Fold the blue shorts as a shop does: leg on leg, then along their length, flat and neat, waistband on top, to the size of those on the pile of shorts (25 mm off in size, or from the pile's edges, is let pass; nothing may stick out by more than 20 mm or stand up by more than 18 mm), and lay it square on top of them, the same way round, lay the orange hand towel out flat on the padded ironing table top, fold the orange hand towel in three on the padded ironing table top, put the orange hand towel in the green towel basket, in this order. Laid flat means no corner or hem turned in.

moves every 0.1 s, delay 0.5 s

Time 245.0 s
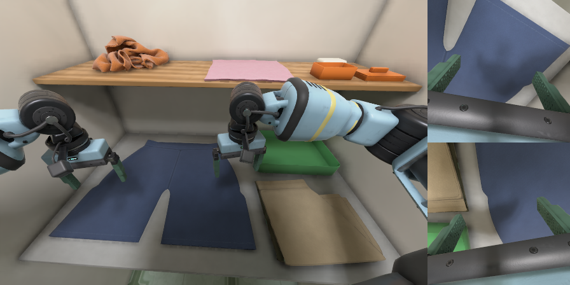C540 R521593324500600500402500479110e595547307 L425592313500600501402500479110e379549252 E488539

hold
E509501
E533504
E566508
E599512
E622514
E632515
E625514
E603512
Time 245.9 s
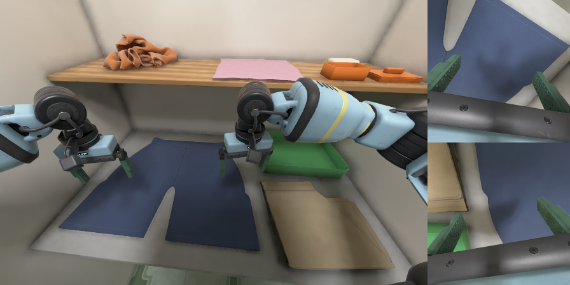C540 R532593321500600500400500491110e604546296 L435592322500600501400500490110e382549266 E495540

E569508
hold
hold
hold
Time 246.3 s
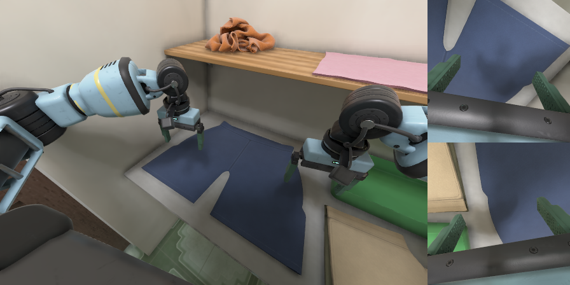C544 R577591294500600500410500543110e625545235 L494590344500600501410500543110e420547324 E526543

hold
hold
hold
hold
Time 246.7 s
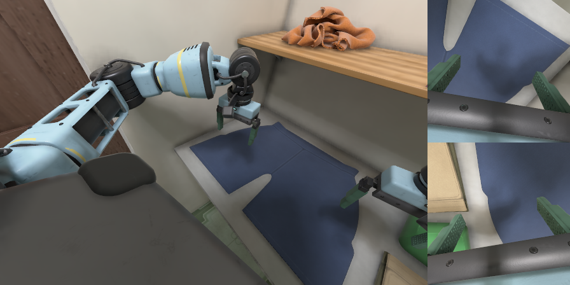C545 R590590275500600500423500563110e624544207 L522590343500600501422500563110e445547341 E540545

E493501
E473502
E444503
E413505
E385507
E363508
E348509
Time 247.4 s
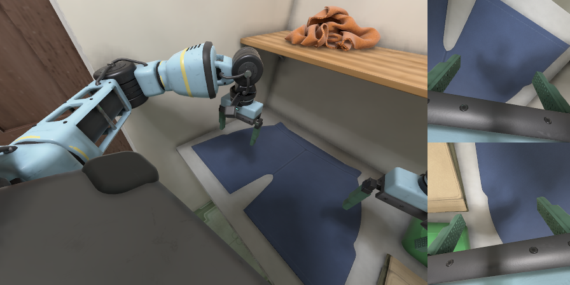C546 R590590276500600500422500562110e624544208 L521590343500600501422500562110e444546340 E539545

E343509
E347509
E361508
E382507
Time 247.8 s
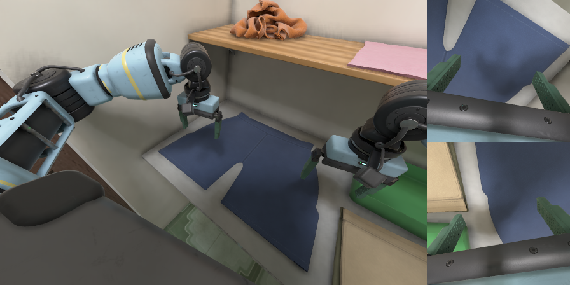C547 R565590305500600500404500528110e622544255 L476589341500600501404500528110e406546309 E517546

E410505
E443503
hold
hold
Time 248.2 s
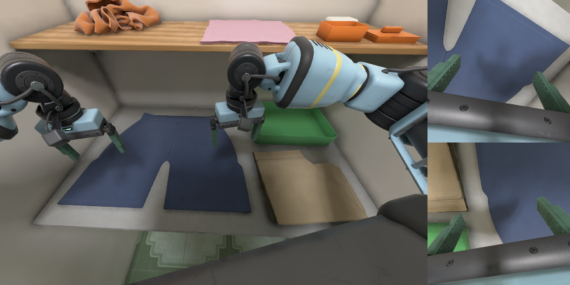C549 R503589326500600500408500462110e579543323 L411588299499600501408500462110e376545230 E478549

hold
hold
hold
hold
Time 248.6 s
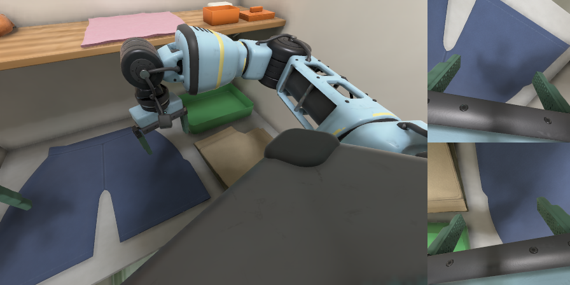C550 R466588319500600500428500430110e538542345 L391588259499600501429500430110e385545182 E456550

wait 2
L500501502500498500500
L500503505500495499500
L501506507501493499500
L501508509501491498500e501500506
L500509512501487498500e501498508
L500511515502484498500e501499510
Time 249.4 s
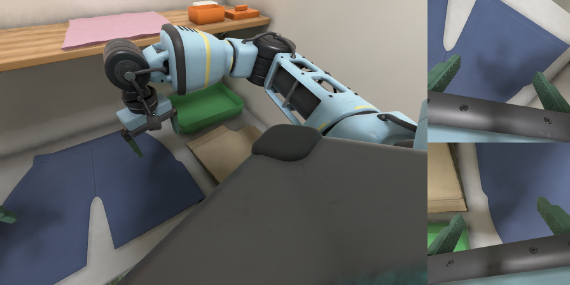C551 R464588318500600500430500429110e535542345 L390588256499600501431500428110e386545180 E455550

L501514517501482497500e501502510
L500514519501480497500e502501513
L499516520502478497500e502501513
L498517521502475497500e503501515
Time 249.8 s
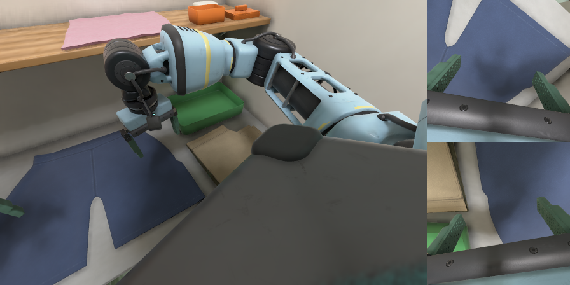C551 R464589318500600500430500429110e535543345 L390591260501600502440502420110e386545183 E455550

L498519523502473497500e504501517
L497520524502471498500e504501517
L496522524502470498500e504502518
L494521525502469497500e505502519
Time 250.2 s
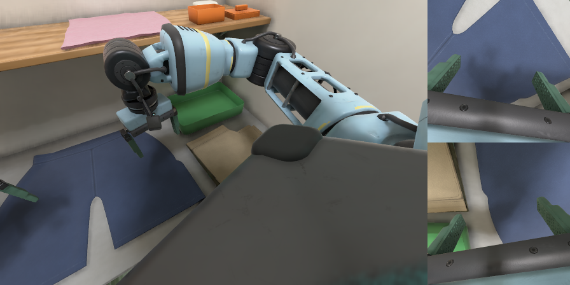C551 R464588318500600500430500429110e535542345 L390597268505600505466506406110e387545189 E455550

L492518526503468498500e506501519
L491520525503467498500e507501519
L489520525504466498500e508501519
L487518525505466499500e508501518
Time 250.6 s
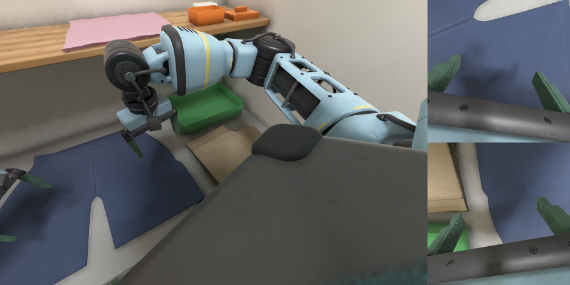C550 R464589318500600500430500429110e535543345 L389606278506599510508509401110e389546197 E455550

L486516524506466499500e508501518
L485514524506467499500e509502518
L484511524507467499500e510500518
L483510523508469499500e510501517
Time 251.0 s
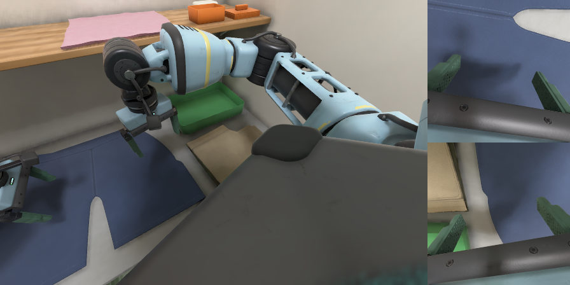C551 R464588318500600500430500429110e535542345 L385614289504599516555512417110e392546206 E455550

L482505522510471499500e508502515
L483504521510472499500e509501514
L483501521510474499500e511499515
L484498521511476499500e510500514
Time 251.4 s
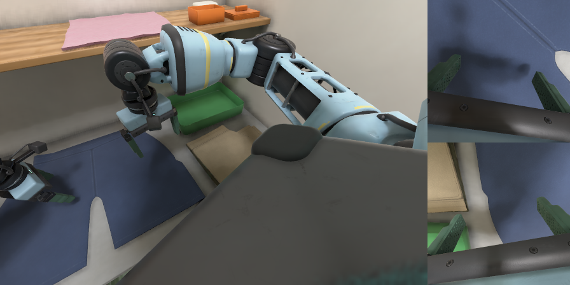C551 R464589318500600500430500429110e535542345 L379621300495597525589515457110e396547214 E455550

L485496519512478499500e508500512
L486496517511480499500e508501511
L487493517510483499500e509502510
L489493515510486499500e507501509
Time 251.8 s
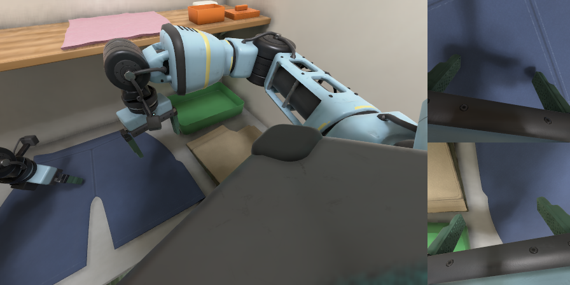C551 R464588318500600500430500429110e535542345 L371623309484593534599516501110e400548221 E455550

L490492513510488499500e505500507
L492493511508489499500e506500507
L494494509506491499500e506500506
L496494508506494499500e503499504
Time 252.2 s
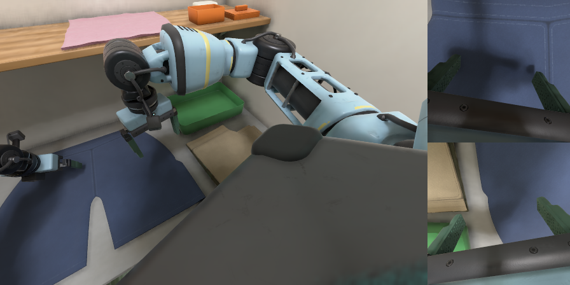C551 R464588318500600500430500429110e535542345 L365621318474587542593511535110e404548227 E455550

L497496505504496500500
L498498503502498500500
L499499501
hold
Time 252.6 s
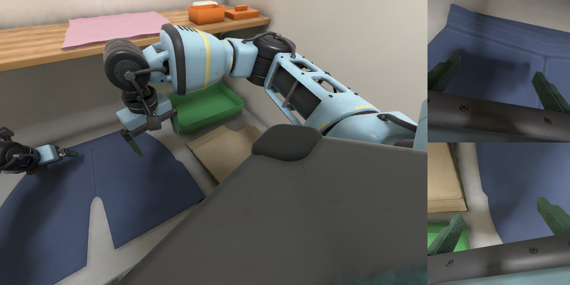C551 R464588318500600500430500429110e535542345 L361619323467581548585503553110e407549230 E455550

hold
R498502495498502500500
R495503490497505500496
R493504487496507501500
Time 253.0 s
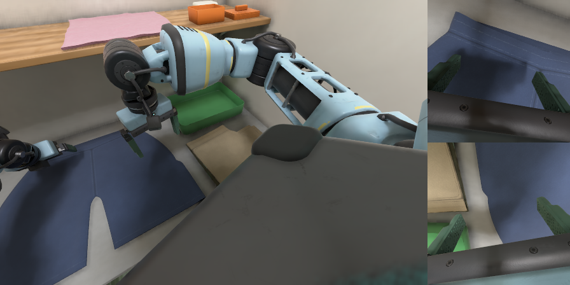C551 R464588318500600500430500429110e535542345 L359617325465579551582500557110e407549230 E455550

R493504486496507501500
R493505485495507500500
R493504484495507500495
R492505483495508501500
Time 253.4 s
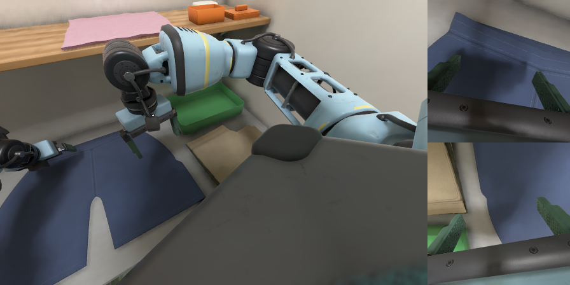C551 R463589316500600498428498431106e534543345 L359617325465579551582500557110e407548230 E455550

R491505483494509501500
R491505482494509501500
R491505481494509501494
R490506480494510501500
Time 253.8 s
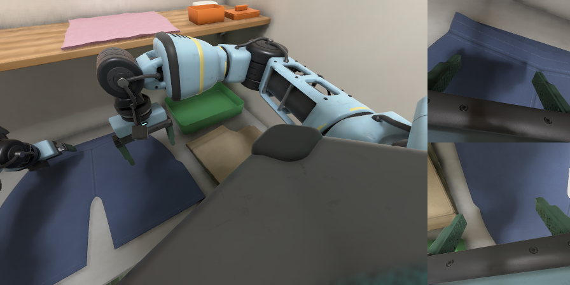C551 R460591309499600491420493440101e531545344 L359617325465579551582500557110e407548230 E455550

R489506480493510501497
R489506479493510501500
R489506479493510501497
R489506477493511501500e492506496
